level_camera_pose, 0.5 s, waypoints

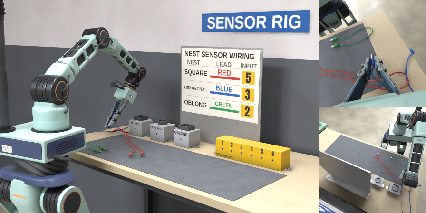R -235 443 2058, -44 83 -34, -62 -1 79, 13. Base. Camera 517, 0 17 98, 100 0 0
R441611764456583466438499579013 B500500500

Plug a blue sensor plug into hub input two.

R464606746445583496490499600000
